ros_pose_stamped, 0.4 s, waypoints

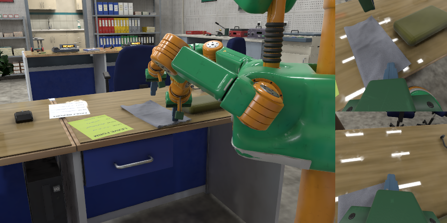R 523 -412 181, 32 -55 -77, -86 -51 0, 0. L 354 -185 152, 27 -61 -74, -92 -40 -1, 0. Camera 67 771 476, 30 -91 -29, -95 -31 -1
right_pose: {position: {x: 0.5235, y: -0.4123, z: 0.1812}, orientation: {x: 0.817, y: -0.467, z: 0.293, w: 0.167}}
right_gripper: {position: 0.0000}
left_pose: {position: {x: 0.3540, y: -0.1853, z: 0.1523}, orientation: {x: 0.779, y: -0.513, z: 0.303, w: 0.193}}
left_gripper: {position: 0.0000}

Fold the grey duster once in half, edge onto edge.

right_pose: {position: {x: 0.5280, y: -0.4053, z: 0.1803}, orientation: {x: 0.902, y: -0.252, z: 0.320, w: 0.142}}
right_gripper: {position: 0.0160}
left_pose: {position: {x: 0.3538, y: -0.1857, z: 0.1512}, orientation: {x: 0.780, y: -0.513, z: 0.302, w: 0.191}}
